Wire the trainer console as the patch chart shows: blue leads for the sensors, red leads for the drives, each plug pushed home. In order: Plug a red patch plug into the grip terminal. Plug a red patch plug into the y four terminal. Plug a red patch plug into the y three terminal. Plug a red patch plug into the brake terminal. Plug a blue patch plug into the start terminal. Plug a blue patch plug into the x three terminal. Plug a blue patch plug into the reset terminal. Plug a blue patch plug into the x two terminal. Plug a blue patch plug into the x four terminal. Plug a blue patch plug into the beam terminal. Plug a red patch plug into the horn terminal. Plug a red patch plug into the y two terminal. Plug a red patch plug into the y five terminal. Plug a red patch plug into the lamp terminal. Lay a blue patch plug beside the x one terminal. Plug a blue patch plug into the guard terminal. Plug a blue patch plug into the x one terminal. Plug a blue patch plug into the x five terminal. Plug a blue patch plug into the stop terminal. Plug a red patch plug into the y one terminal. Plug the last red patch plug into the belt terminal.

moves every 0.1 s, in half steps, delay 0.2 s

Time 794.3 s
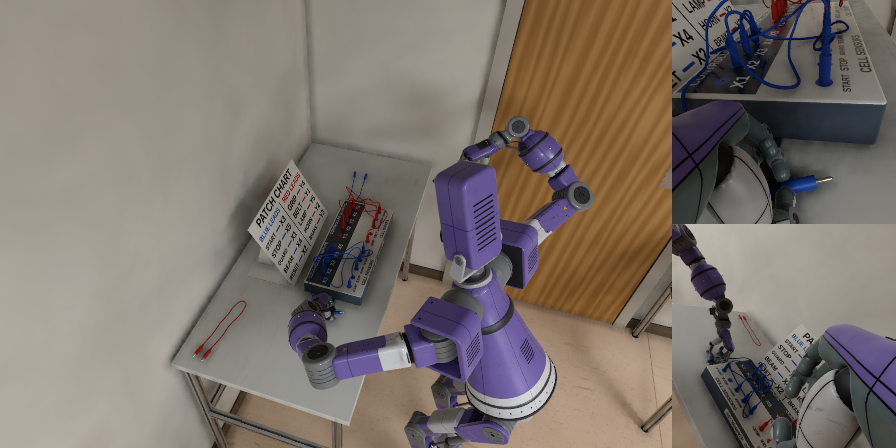C545 R606763569474596493407473476010t517529607i518565607m506543575r490541566e685764541 L493868506545589506513500401000t518465607i521444609m507457568r490460560e487795413

Lm500500497r500499498
hold
Lm500499498r500499499
L500498500t500494497i501506497
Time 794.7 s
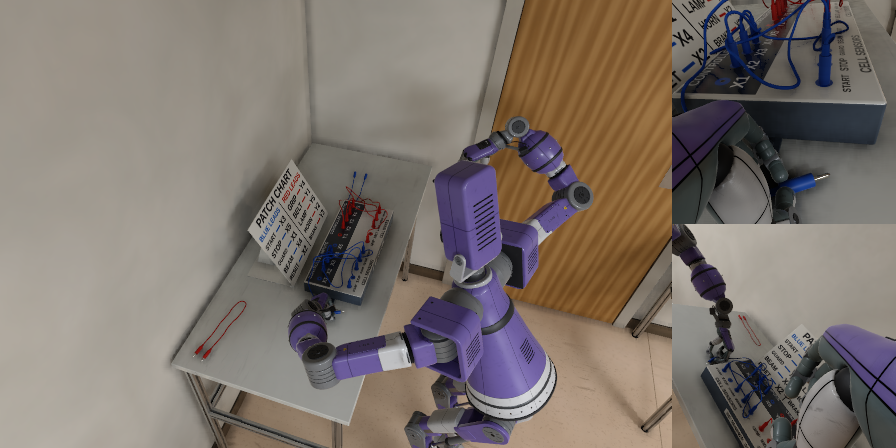C545 R606763569474596493407473476010t517529607i518565607m506543575r490541566e685764541 L493868506545589506513500401000t518465607i519444609m507456564r490458557e487795413

L500492500t500495497
L500476500m500500501
L498458499
L497440501r500500501e494462492
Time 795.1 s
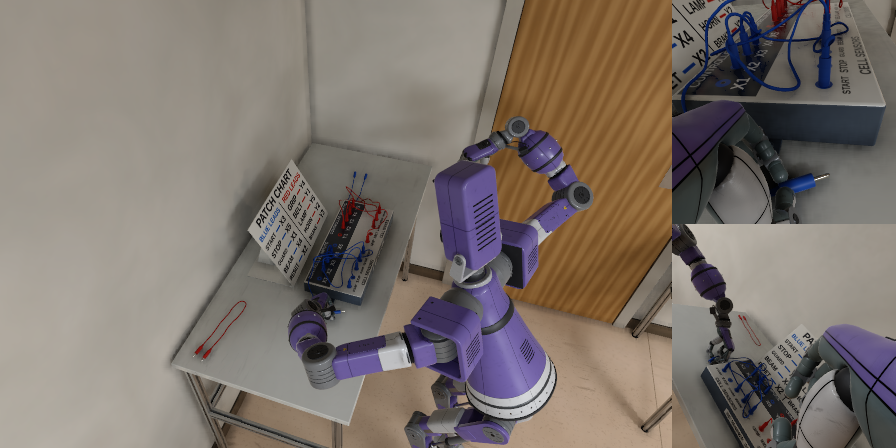C545 R606763570474596493407473476010t517529607i518565607m506543575r490541566e685764541 L493867506545589506513500401001t518466607i518444609m507456563r490458556e487795413

L501424503502504501500e493456489
L502406507504508506500e495454490
L499386510509512511500e496452486
L494368517514520520500t500494497i501506496e498448487
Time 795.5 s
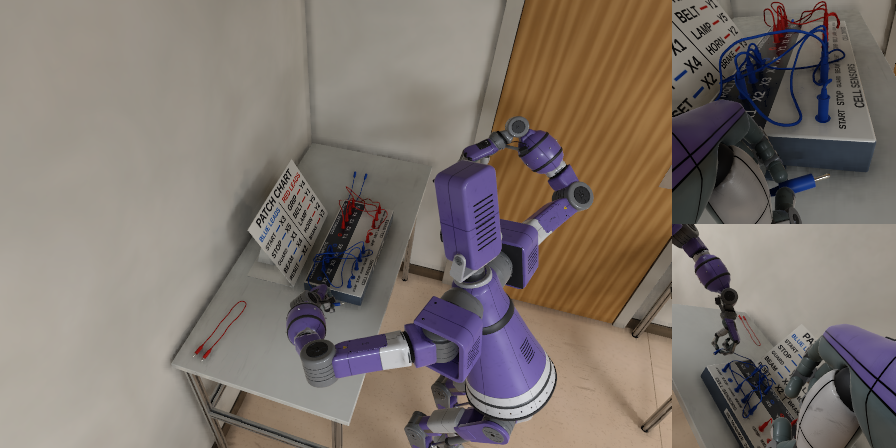C545 R606764570474596493407473476010t517529607i518565607m506543575r490541566e685764541 L493854506545589506511501401001t518466607i518444609m507456564r490458557e486788411

L495372521521528526500t500493497i501507496m500499499r500500499e498456499
L495388532526534534500t501492496i502508495
L497418539533538541500t500493497i501507496r500499499
L496448543536542548500t500494497i501506496
